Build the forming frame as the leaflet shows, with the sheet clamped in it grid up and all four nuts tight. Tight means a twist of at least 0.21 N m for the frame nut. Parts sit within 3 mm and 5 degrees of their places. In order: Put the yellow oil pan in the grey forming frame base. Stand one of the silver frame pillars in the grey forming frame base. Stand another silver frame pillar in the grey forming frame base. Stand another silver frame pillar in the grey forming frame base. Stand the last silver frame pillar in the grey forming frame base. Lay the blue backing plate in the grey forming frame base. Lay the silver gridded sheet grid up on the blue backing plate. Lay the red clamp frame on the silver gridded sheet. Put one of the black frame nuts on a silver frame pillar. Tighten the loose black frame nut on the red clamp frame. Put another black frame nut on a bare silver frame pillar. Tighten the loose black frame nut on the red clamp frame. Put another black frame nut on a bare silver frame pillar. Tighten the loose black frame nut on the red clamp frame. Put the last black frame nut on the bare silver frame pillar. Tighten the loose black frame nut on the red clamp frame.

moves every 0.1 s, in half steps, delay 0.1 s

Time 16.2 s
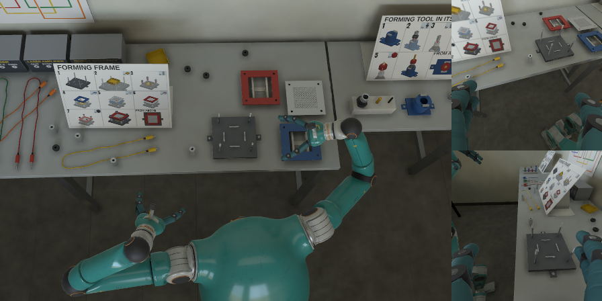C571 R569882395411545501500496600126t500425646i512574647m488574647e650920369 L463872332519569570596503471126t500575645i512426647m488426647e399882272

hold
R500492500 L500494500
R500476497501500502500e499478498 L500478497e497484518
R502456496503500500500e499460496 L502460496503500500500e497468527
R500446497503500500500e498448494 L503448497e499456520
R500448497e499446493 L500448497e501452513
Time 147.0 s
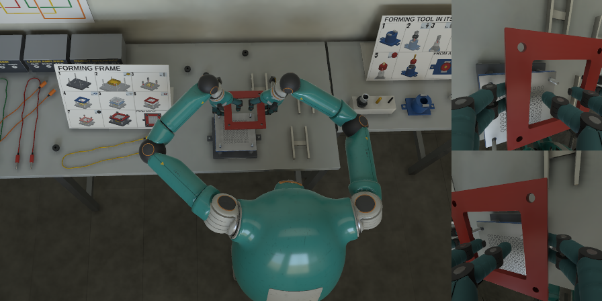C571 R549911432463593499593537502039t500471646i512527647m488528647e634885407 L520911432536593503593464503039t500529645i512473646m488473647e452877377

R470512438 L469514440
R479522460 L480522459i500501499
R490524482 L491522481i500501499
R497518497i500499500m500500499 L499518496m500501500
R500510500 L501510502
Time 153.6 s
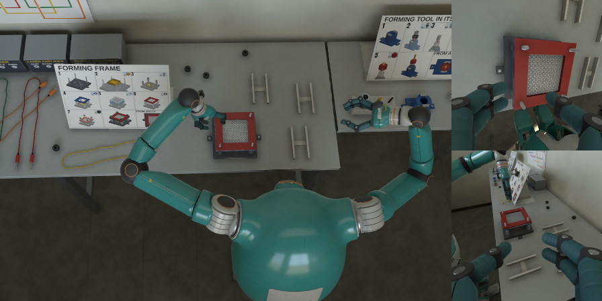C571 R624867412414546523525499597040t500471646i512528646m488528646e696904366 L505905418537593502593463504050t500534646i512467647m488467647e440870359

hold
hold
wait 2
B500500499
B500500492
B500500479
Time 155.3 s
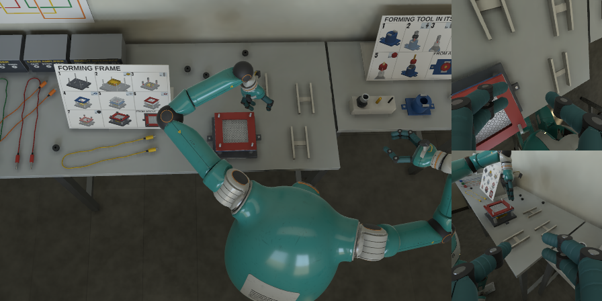C571 R661866383429545554560496580040t500471646i512528646m488528646e707904313 L553905437534593487587463466050t500534646i512467647m488467647e470870409

B500501470
B500500485
hold
hold
hold
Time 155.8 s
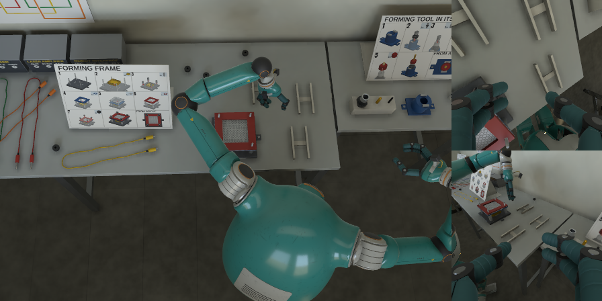C571 R667866374435546561567496574040t500471646i512528646m488528646e707904300 L565905438533593484583463458050t500534646i512467647m488467647e480870419

hold
hold
L497502503
L481506514500494503500
L460510527500490506500
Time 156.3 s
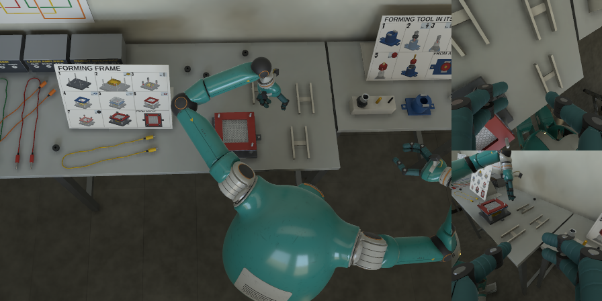C571 R667867374435546561567496574040t500471646i512528646m488528646e707904300 L565905438533593484583463458050t500534646i512467647m488467647e480870418

L439518542501484507500
L425524551501480510500
L419524557502478511500
L418524558502478511500
L418524558502478511500
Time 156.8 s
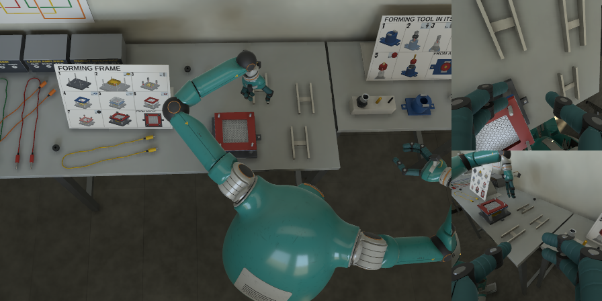C571 R667866374435546561567496574040t500471646i512528646m488528646e707904300 L548910450528595489591470471050t500534646i512467647m488467647e472866412

L418526558502480511500
L418526558501480513500
L419524557501478513500
L419526557502478511500
L418526558502478511500
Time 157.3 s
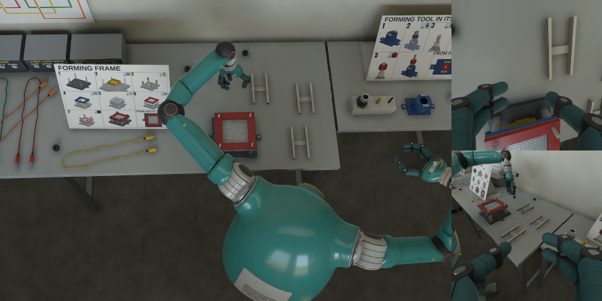C571 R667866374435546561567496574040t500471646i512528646m488528646e707904300 L524917466519598495598481491050t500534646i512467647m488467647e469864409

L418526558502478511500
L419524560502478511500
L419524560502478511500
L421526558502480511500
L419526560503480513500
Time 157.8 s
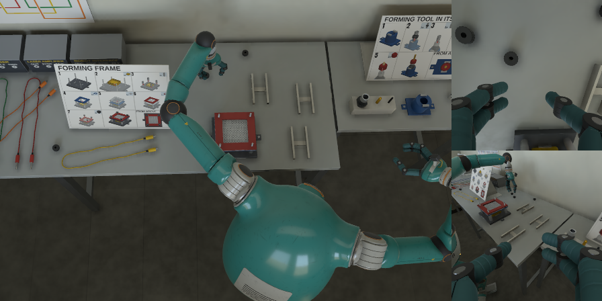C571 R667866374435546561567496574040t500471646i512528646m488528646e707904300 L501923481510600498599491511050t500534646i512467647m488467647e472869412

L419526560503480513500
L427526556502480511500
L438526548502482509500
L462526530502490506500
L488526513
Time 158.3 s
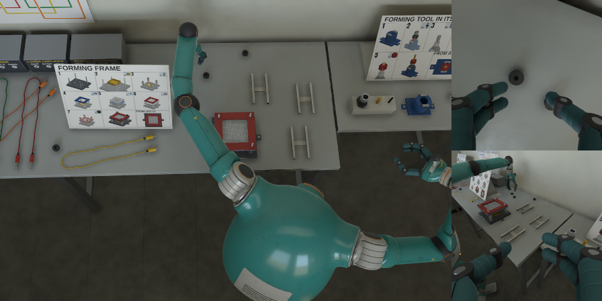C571 R667866374435546561567496574040t500471646i512528646m488528646e707904300 L479930495500600500596500529050t500534646i512467647m488467647e484875421

L498516504
hold
hold
hold
L500510500
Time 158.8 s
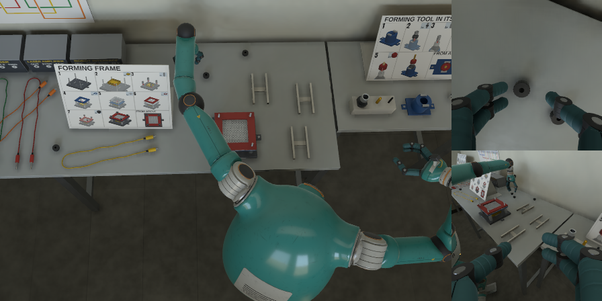C571 R667866374435546561567496574040t500471646i512528646m488528646e707904300 L477934497499600501595501530050t500534646i512467647m488467647e486877422

L499520498
L499526496498500501500
L497526497
L497524497
L497520497
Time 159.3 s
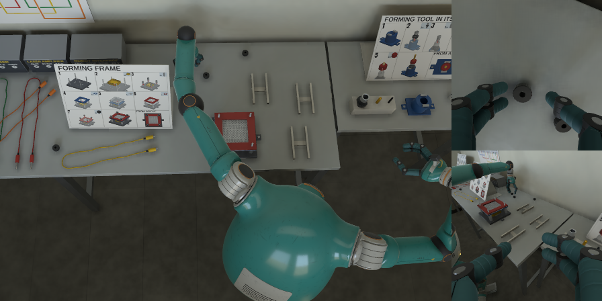C571 R667866374435546561567496574040t500471646i512528646m488528646e707904300 L477939496498600500595502530050t500534646i512467647m488467647e486879422

L499510498
hold
hold
hold
Lt500495500i500505500m500505500
L500502500
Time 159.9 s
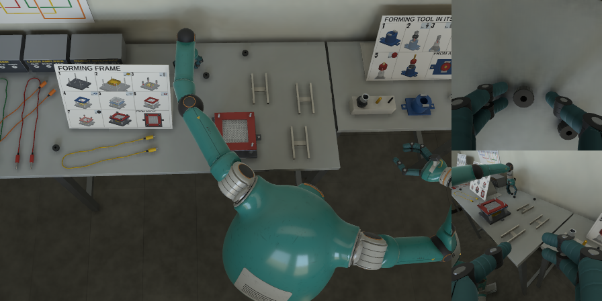C571 R667866374435546561567496574040t500471646i512528646m488528646e707904300 L477941496498600500595502530050t500534646i512467647m488467647e485880422

Lt500494500i500506500m500505500
Lt500494500i500506500m500505500
Lt500494500i500506500m500505500
Lt500494500i500506500m500505500
Lt500494500i500506500m500505500
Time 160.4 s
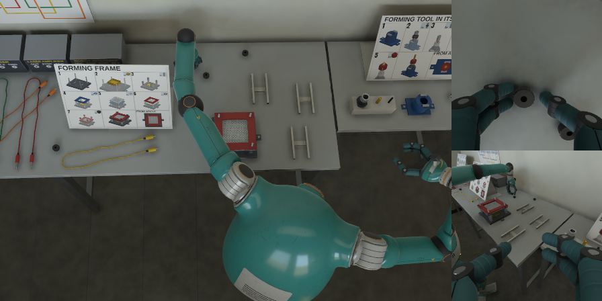C571 R667866374435546561567496574040t500471646i512528646m488528646e707904300 L476942496498600500595502530033t500525646i512475647m488475647e485880422

Lt500494500i500506500m500505500
L500500500t500494500i500506500m500505500
Lt500494500i500506500m500505500
Lt500498500i500501500m500501500
Lt500491496i500506497m500506498
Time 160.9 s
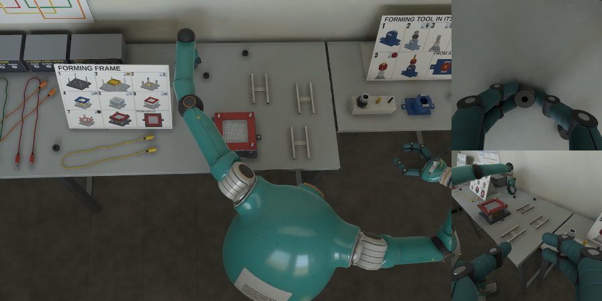C571 R667866374435546561567496574040t500471646i512528646m488528646e707904300 L477941496498600500595502530021t500518646i512481647m488480647e485880422

L500502500t500483493i500513495m500512496
Lt500478489i500517493m500516493
Lt500480490m500516494
Lt500480490i500518493m500517494
Lt500480491
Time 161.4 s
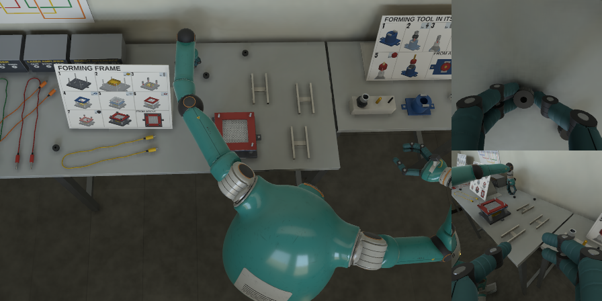C571 R667866374435546561567496574040t500471646i512528646m488528646e707904300 L477942496498600500595502530017t500516645i512482646m488481646e485880422

hold
hold
L500482500
L502462499500494500500
L512452487500474500500
L526454472500450500500
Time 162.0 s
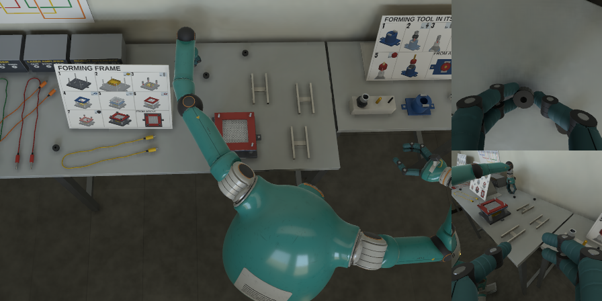C571 R667866374435546561567496574040t500471646i512528646m488528646e707904300 L477938496498600500595502532017t500516645i512482646m488481646e485878421

L537464460500430500500
L544474454500418500500
L549480450497410500500
L550480448499408498500
L548480448499406498500
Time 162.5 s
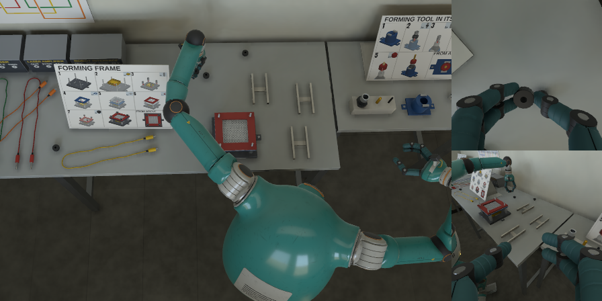C571 R667866374435546561567496574040t500471646i512528646m488528646e707904300 L487929486498600501555501583017t500516645i512482646m488481646e473871413

L545480448499406498500
L542480445499406498500
L540480442499406498500
L534480441499406498500
L530480440497406500500
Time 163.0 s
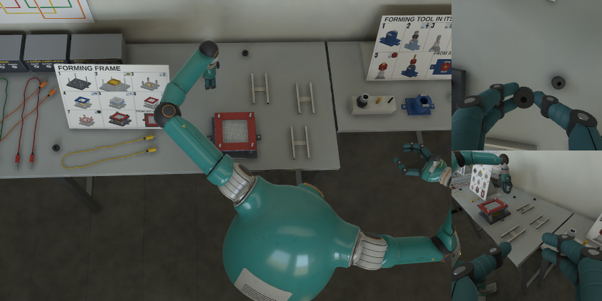C571 R667866374435546561567496574040t500471646i512528646m488528646e707904300 L500923471499600501471499596017t500516645i512482646m488481646e466860405

L524480437497406500500
L522480433499406498500
L519480433499406498500
L516480430497406500500e499440456
L513480430497408500500e499444453
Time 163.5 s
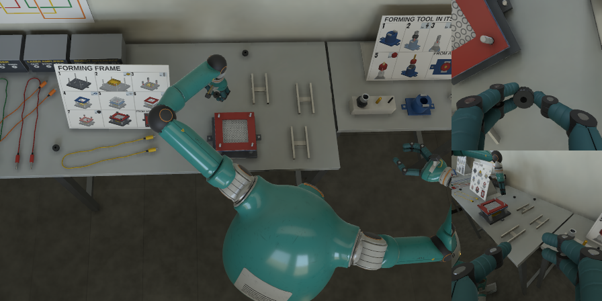C571 R667866374435546561567496574040t500471646i512528646m488528646e707904300 L507918453499600501408499538017t500516645i512482646m488481646e464845395

L512480431499408498500
L510482436499414498500
L511486443497424500500
L510496462497448500500
L503508482499472498500
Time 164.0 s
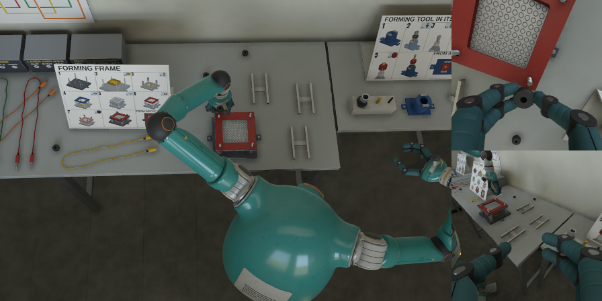C571 R667866374435546561567496574040t500471646i512528646m488528646e707904300 L511913436500600501409500459017t500516645i512482646m488481646e466830382

L499510493
hold
hold
L498500501506500498500
L496500501510500496500
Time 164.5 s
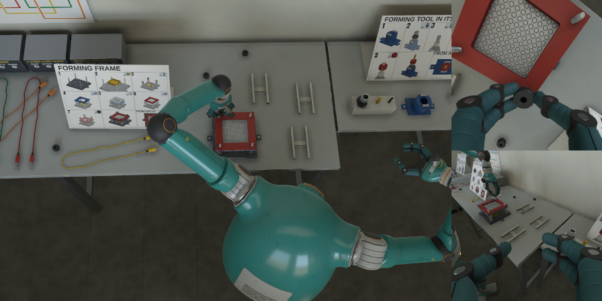C571 R667866374435546561567496574040t500471646i512528646m488528646e707904300 L511914433501600501415501448017t500516645i512482646m488481646e466828380

L492502499512502495500
L493504498510502494500t500481492m500517493
L497508500
L498512501
L498512501
